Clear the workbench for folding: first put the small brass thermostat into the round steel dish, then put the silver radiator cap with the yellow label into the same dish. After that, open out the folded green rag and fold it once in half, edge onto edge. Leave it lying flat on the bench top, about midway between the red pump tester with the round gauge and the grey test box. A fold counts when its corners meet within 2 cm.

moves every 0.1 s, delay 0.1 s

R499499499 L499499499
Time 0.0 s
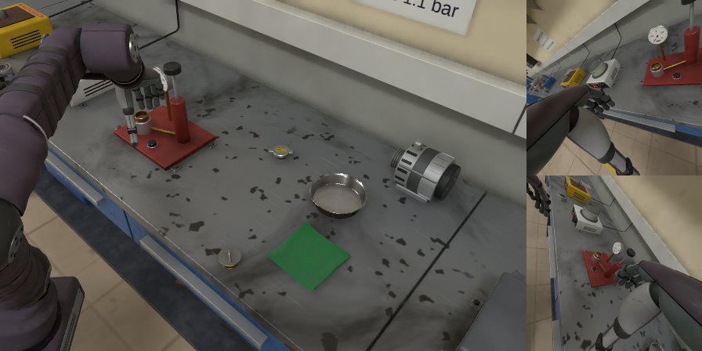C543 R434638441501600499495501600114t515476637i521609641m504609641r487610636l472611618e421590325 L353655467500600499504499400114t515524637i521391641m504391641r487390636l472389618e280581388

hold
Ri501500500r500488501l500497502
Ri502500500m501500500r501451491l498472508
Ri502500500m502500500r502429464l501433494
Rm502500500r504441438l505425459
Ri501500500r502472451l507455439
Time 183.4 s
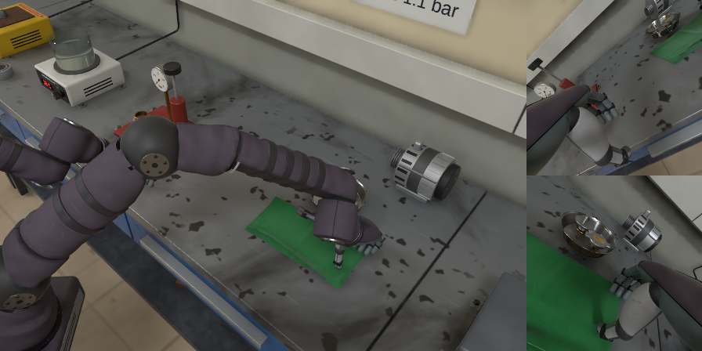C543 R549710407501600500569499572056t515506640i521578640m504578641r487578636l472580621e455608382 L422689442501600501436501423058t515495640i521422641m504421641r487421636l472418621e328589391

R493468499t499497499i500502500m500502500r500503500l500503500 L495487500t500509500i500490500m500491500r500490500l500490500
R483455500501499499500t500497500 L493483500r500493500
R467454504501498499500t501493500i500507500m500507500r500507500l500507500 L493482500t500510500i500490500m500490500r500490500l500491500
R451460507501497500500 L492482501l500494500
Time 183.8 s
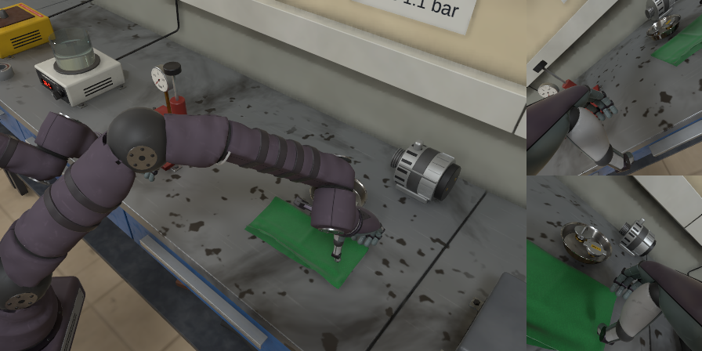C543 R544699407502600501568498573063t514503640i521581640m504581641r487582636l472584621e449600380 L421685443501600501436501423078t515505640i521411641m504411641r487410636l472407621e324587391

R440469509501496500500t501491500i500509500m500509500r500509500l500509500 L493482500t500510500i500491500m500490500r500491500l500491500
R435475509501495500500t500494500 L493483500i500493500r500493500
R434477508501494500500t500491500i500509500m500509500r500509500l500507500 L493483500t501510499i500490500m500490500r500490500l500491499
R433477507501494500500l500506500 L493482500l500496500
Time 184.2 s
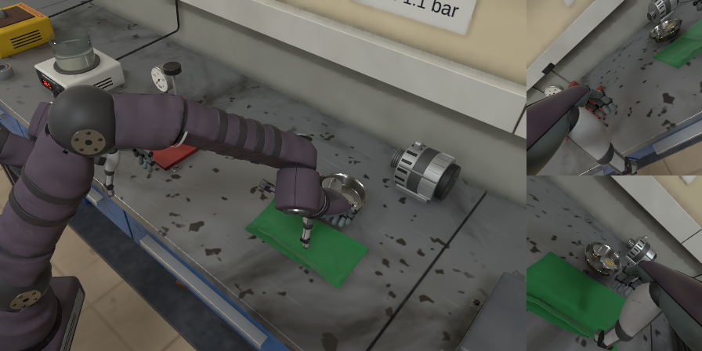C543 R525690410503600502565497576082t515493640i521590641m504590641r487591636l472594621e433587372 L419679443501600501436501423101t515516640i521400641m504400641r487399636l472397621e320586391

R434475506500495500500t500491500i500509500m500510500r500509500l500506500 L492483499t500509498i500490500m500490500r500490500l500495499
R435474506500495500500 L492483498l500496498
R436474507500495500500t500493500i500509500m500509500r500509500l500510499 L493485498l500495498
R437476506501495500500t500495500l500508499
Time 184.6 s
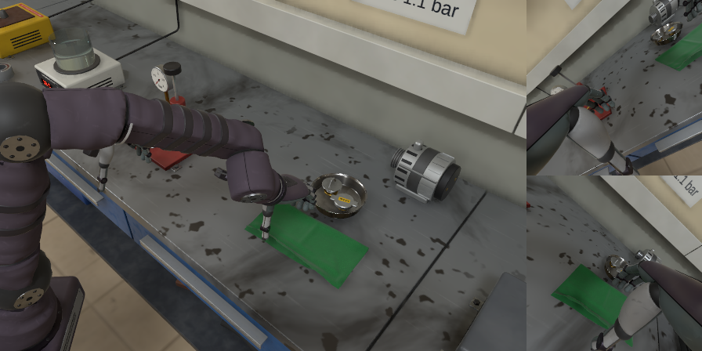C543 R503682413503600503560496580102t515483640i522600641m504601641r487601636l472603621e417579358 L417674443501600501436501423114t515524637i521390641m504391641r487390636l472391619e317584390

R442478506501496500500t500494499i499507500m500507500r500507500l500506498
R448481506500496500500t500496499l500502499
R457484506500496500500t500495498i500504500m500504499r500505500l500504498
R465487505
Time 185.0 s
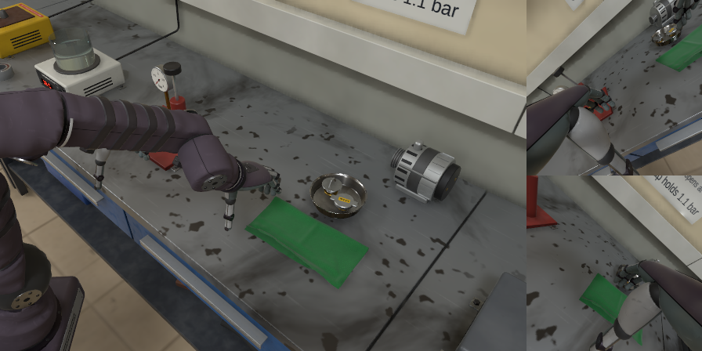C543 R486675415504600504556495582114t515477638i521608641m504608641r487609636l472609619e403577350 L416673443501600501436501423114t515525637i521390641m504391641r487390636l472389618e316584390

R475491503i500502500
R485495501m500501500
hold
hold
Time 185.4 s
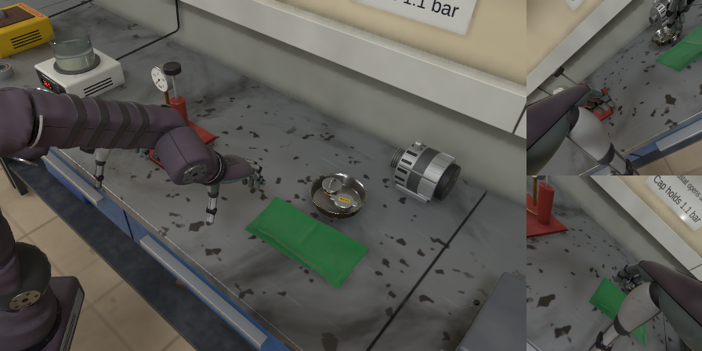C543 R480673416504600504555495583114t515475637i521610641m504609640r487610636l472611618e398576348 L416673443501600501436501423114t515525637i521390641m504391641r487390636l472389618e316584390

hold
hold
hold
hold
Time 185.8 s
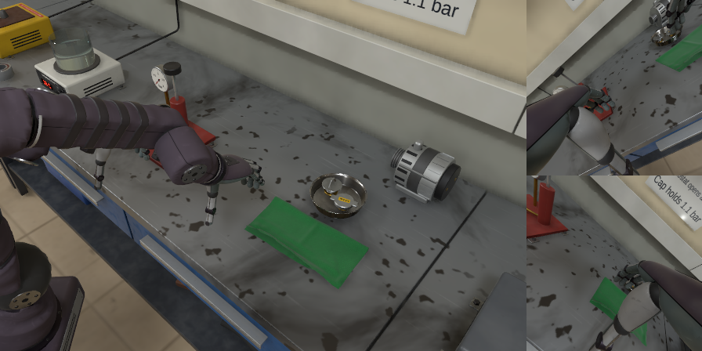C543 R480673416503600504555495583114t515475637i521610641m504610640r487610636l472611618e398576348 L416673443501600501436501423114t515525637i521390641m504391641r487390636l472389618e316584390

hold
hold
hold
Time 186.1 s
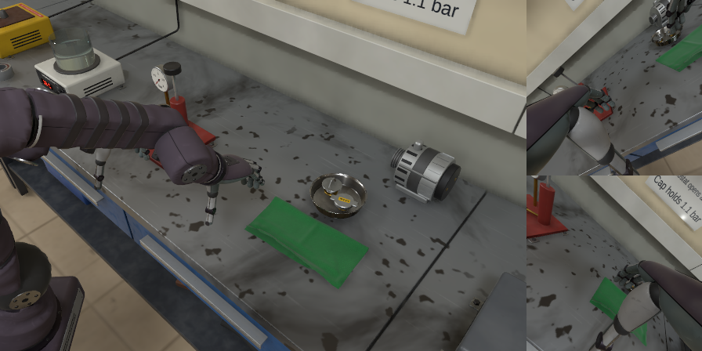C543 R480673416503600504555495583114t515475637i521610641m504610640r487610636l472611618e398576348 L416673443501600501436501423114t515525637i521390641m504391641r487390636l472389618e316584390

hold
hold
hold
hold
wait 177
done
